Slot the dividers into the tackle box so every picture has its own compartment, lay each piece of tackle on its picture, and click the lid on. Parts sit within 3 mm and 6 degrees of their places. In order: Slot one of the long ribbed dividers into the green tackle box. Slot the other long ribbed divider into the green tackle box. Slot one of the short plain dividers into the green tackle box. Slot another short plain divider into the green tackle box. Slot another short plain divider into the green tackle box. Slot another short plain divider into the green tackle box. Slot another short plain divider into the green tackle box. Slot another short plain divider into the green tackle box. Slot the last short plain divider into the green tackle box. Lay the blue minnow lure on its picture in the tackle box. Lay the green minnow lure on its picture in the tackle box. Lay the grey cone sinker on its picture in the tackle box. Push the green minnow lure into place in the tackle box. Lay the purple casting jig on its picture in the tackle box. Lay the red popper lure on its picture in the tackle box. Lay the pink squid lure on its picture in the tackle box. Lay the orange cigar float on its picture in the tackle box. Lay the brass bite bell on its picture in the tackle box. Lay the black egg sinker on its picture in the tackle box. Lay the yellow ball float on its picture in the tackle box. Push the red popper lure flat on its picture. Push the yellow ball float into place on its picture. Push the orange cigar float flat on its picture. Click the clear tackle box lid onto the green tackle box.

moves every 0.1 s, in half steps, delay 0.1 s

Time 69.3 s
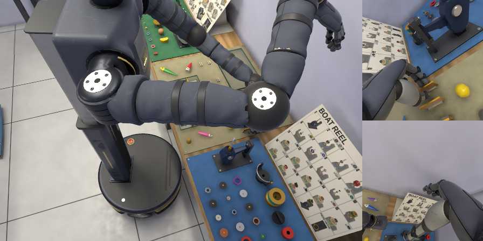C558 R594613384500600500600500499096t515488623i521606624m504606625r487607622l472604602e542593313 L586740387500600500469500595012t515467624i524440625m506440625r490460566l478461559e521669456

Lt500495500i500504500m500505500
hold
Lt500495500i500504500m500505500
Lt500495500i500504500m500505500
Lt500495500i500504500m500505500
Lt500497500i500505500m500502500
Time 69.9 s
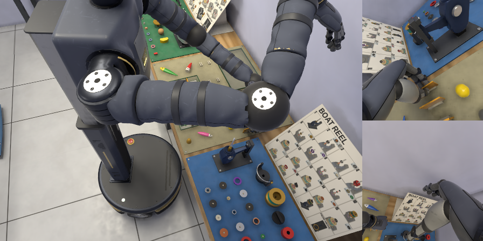C558 R594613384500600500600500499096t515488623i521606624m504606625r487607622l472604602e542593313 L586740387500600500469500595001t515461625i524445625m506446626r490460566l478461559e521669456

L500498500t500495499i499501500m500502499
L500494500t501490496i498503498m500504497r500500498l501499499
L500484500t502484494i498504497m500507496r500500497l501499497
L500472500i498506497
L496454501m499508496r500500497e507486529
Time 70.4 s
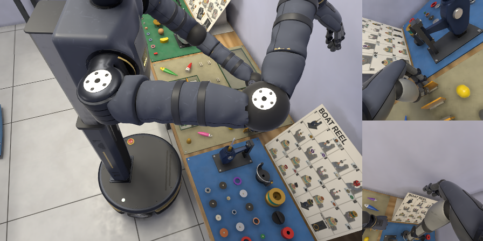C558 R594613384500600500600500499096t515488623i521606624m504606625r487607622l472604602e542593313 L586736387500600500469500595000t515459624i523446625m507446625r490460563l479460557e521668458

L489434504499502498500i499507498r500500497l500500498
L463434516500502496500l500500498
L425450535502500493500r500500497l500499498
L396472548501500491500
L383488553499500492500r500499497l500499498
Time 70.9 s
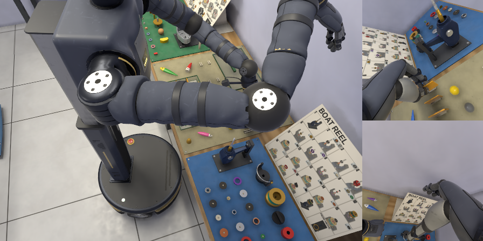C558 R594613384500600500600500499096t515488623i521606624m504606625r487607622l472604602e542593313 L572722393506600501469501595000t515459624i524446625m506447625r491460559l479459554e514667477

L381500554501502491500
L384508550501502491500
L395516544502500493500r499499498l500499498
L412520538500500494500
L432518530500502496500
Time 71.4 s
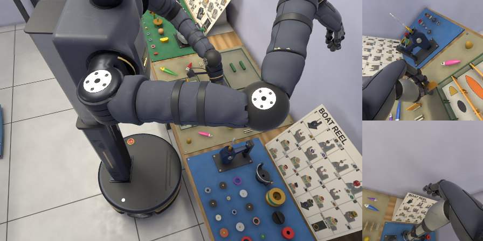C558 R594613384500600500600500499096t515488623i521606624m504606625r487607622l472604602e542593313 L544724406514599501470504595000t515459624i524446625m506447625r490458556l478458551e492667497

L457516521501502497500r500498499
L476512511
hold
hold
hold
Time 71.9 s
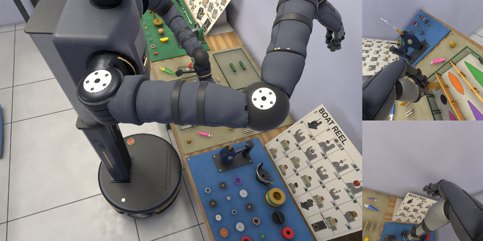C558 R594613384500600500600500499096t515488623i521606624m504606625r487607622l472604602e542593313 L537727409516599501471504596000t515459624i524446625m506447625r490457555l478458551e487666500

hold
L500506500502502499500
L501512502504504499500
L501516502504504499500
L500514500
L497510499
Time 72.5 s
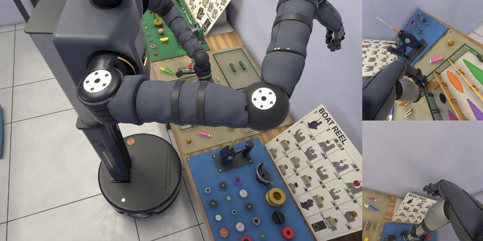C558 R594613384500600500600500499096t515488623i521606624m504606625r487607622l472604602e542593313 L537729409516599503473502596000t515459624i524446625m506447625r490457555l478458551e487666500

L496506500501500502500
L498506501498500507500
L504506500496500512500
L509506501494500517500
L510504503494500519500
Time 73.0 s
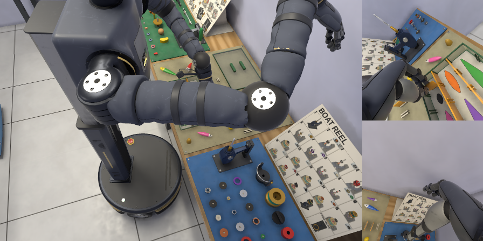C558 R594613384500600500600500499096t515488623i521606624m504606625r487607622l472604602e542593313 L537731409512599502473502596000t515459624i524446625m506447625r490457555l478458551e489666499

L507502502496500512500
hold
hold
hold
L500510500499500503500
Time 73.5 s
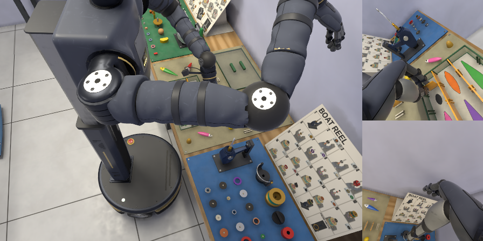C558 R594613384500600500600500499096t515488623i521606624m504606625r487607622l472604602e542593313 L538732409503600499473502596000t515459624i524446625m506447625r490457555l478458551e492665499

L501522502
L500528500499500503500
L500528500
L500522500
L500514500
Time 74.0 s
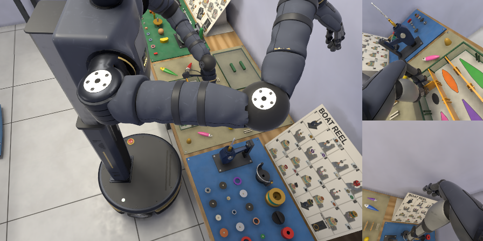C558 R594613384500600500600500499096t515488623i521606624m504606625r487607622l472604602e542593313 L538738409501600498473502596000t515459624i524446625m506447625r490457555l478458551e492667497

Lt500486495m499507497
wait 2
Lt501489496i499505498m500505497
Lt500496499i500502499m500502499
Lt500501500i500499500m500499500
Lt500502500i500498500m500498500
Lt500503500i500496500m500496500
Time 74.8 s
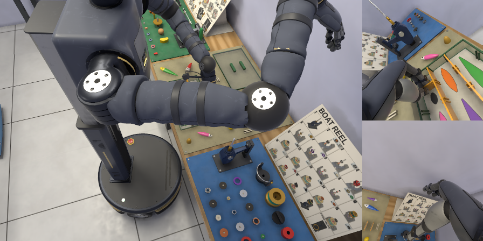C558 R594613384500600500600500499096t515488623i521606624m504606625r487607622l472604602e542593313 L538739409501600498473502596000t515460625i524446625m506446625r490457555l478458551e492667497

Lt500504500i500495500m500495500
Lt500505500i500495500m500495500r500502504l501502502
Li500497500l500501503
Lr500502507l501502506
Lr500500504l500501504
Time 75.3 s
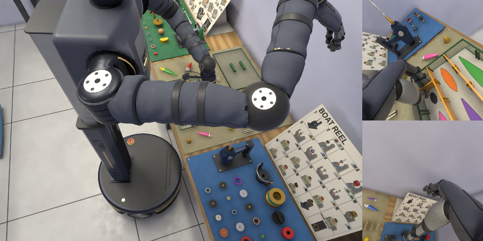C558 R594613384500600500600500499096t515488623i521606624m504606625r487607622l472604602e542593313 L538739409501600498473502596011t515466625i524440625m506440625r490458558l478459553e492667497

L500498500r500500503
L500484500r500500502l500500502
L504466499r500500502
L521448494r500500502
L544440486500498500500r500500502l500500501
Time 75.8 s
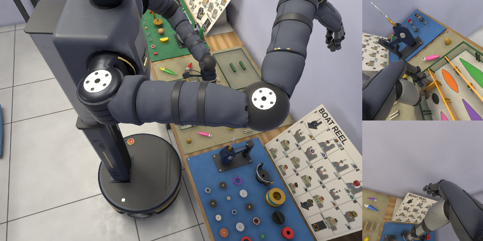C558 R594613384500600500600500499096t515488623i521606624m504606625r487607622l472604602e542593313 L539736409501600498473502596012t515467625i524439625m506440625r490459564l478460558e492666498

L580452474503498501500l500500501
L610472463503496501500r500501501
L626488459
L624496459501498502500
L606500464
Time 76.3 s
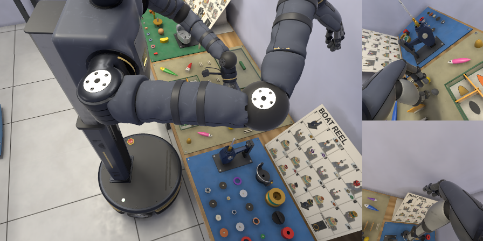C558 R594613384500600500600500499096t515488623i521606624m504606625r487607622l472604602e542593313 L561726402500600499471501596012t515467625i524439625m506440625r490460566l478460559e507665487

L585502470502498499500
L559502482
L539500490
L518500495499498498500
hold
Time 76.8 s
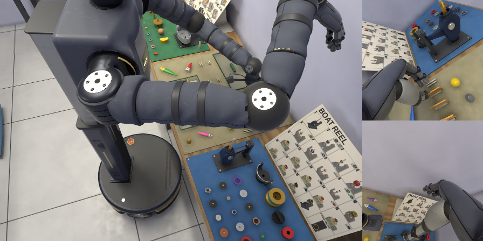C558 R594613384500600500600500499096t515488623i521606624m504606625r487607622l472604602e542593313 L582726395499600500470500595012t515467625i524439625m506440625r490460566l478460559e520664471

L500500500
hold
L500502500
L501514502
L501528502
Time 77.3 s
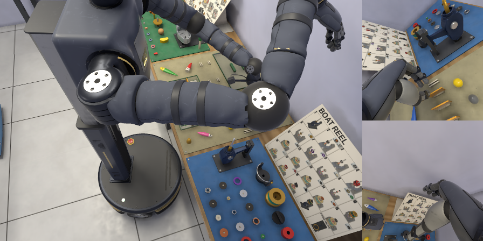C558 R594613384500600500600500499096t515488623i521606624m504606625r487607622l472604602e542593313 L583727395500600500469500595012t515467625i524439625m506440625r490460566l478460559e520664471

L499540503
L498548501502500499500
L500544500
L500534500
L500522500
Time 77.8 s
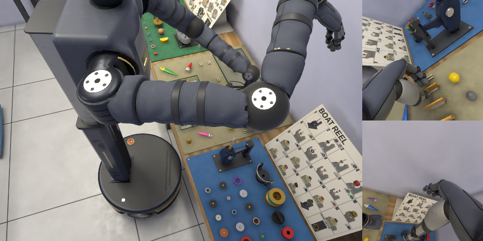C558 R594613384500600500600500499096t515488623i521606624m504606625r487607622l472604602e542593313 L583738395500600500469500595012t515467625i524439625m506440625r490460566l478460559e519668466

L500514500
L500506500
hold
hold
Lt500495500i500504500m500504500
Lt500494500m500505500
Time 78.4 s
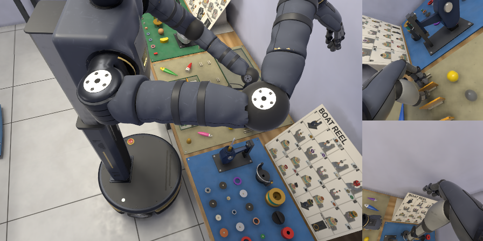C558 R594613384500600500600500499096t515488623i521606624m504606625r487607622l472604602e542593313 L583740395500600500469500595012t515467625i524439625m506440625r490460566l478460559e519668465

Lt500494500i500505500m500505500
Lt500494500i500505500m500505500
Lt500495500i500505500m500505500
L500494500t500498500i499505500m500501500
L500488500t501493497i499502499m500502498
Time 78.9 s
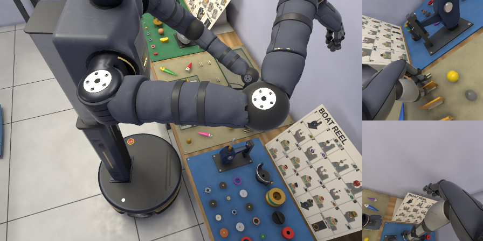C558 R594613384500600500600500499096t515488623i521606624m504606625r487607622l472604602e542593313 L583740395500600500469500595000t515461626i525446626m506446626r490460566l478460559e519668466

L500478500t501487495i498503498m500504497r500500498l501500498
L498464501t502482493i498505497m499507496r500500497e508484521
L493444505t502484494l501499497
L480430510499500498500i499507497r500500497
L444440528500500494500r500500497l500500498
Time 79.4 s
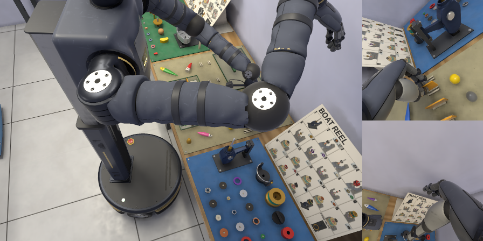C558 R594613384500600500600500499096t515488623i521606624m504606625r487607622l472604602e542593313 L582730396501600500469500595000t515458624i523445625m506446625r490460563l479460556e519664473

L406462546501500491500t502486495l500500498
L385482557501502491500r500500497l500500498
L380494556501502491500
L382504555501502491500r500499497l500499498
L388512553499500492500
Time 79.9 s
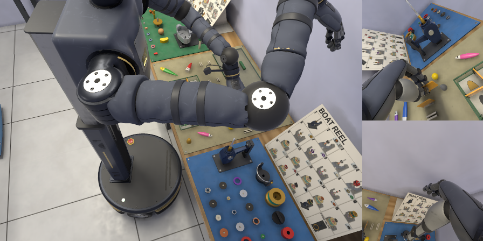C558 R594613384500600500600500499096t515488623i521606624m504606625r487607622l472604602e542593313 L559722407509600501470502595000t515459624i524446625m505446625r490460559l479460554e504663493

L402516546500500494500
L421518539500502496500r499499499l500499498
L446518527500502496500
L466516517
L483508506r500499499
